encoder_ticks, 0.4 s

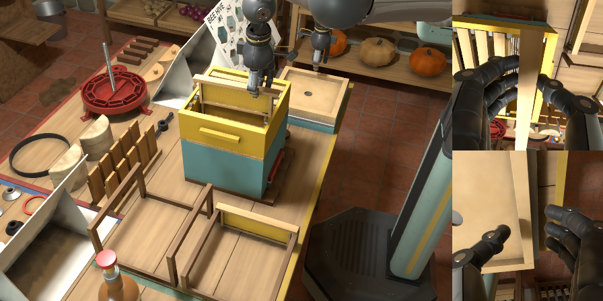R joints 74 58 -124 103 -48 -20 -134, 372 -365 115, -2 -6 -100, -9 -99 6, 41, tips 0 -30 145, 23 29 146, 0 29 147, -23 29 147. L joints 111 50 -116 114 -73 11 59, 481 252 398, -1 -6 -100, 6 100 -6, 16, tips 0 17 144, 23 -16 146, 0 -16 146, -23 -17 146. Torso joints 941. Base. Camera 285 1189 1084, 21 -69 -69, -96 -28 -1
2887,2713,642,3223,1506,1819,522,41,0,-30,145,23,29,146,0,29,147,-23,29,147,3310,2622,732,3344,1214,2168,2714,16,0,17,144,23,-16,146,0,-16,146,-23,-17,146,941,0,0,2048

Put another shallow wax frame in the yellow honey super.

2887,2714,642,3226,1506,1817,523,42,0,-31,145,23,28,146,0,28,146,-23,29,147,3284,2549,750,3286,1227,2175,2723,2,0,-5,133,23,-4,142,0,-4,142,-23,-3,141,941,0,0,2048
